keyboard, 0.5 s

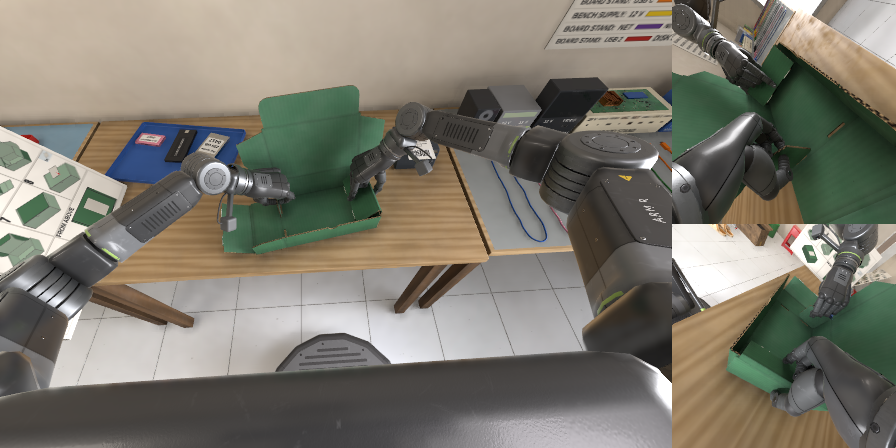R 79 573 441, 3 100 1, -98 3 -22, 28, tips 15 23 124, 15 88 128, 7 44 71, -10 40 63, -22 40 57. L -149 581 419, -3 96 29, -97 4 -23, 0, tips 16 -37 105, 19 -51 107, 6 -45 62, -10 -43 56, -22 -42 51. Base. Head -3 58. Camera 1404, 0 86 52, 100 0 0

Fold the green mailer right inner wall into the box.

R> d1 f2 w1 l1 x1
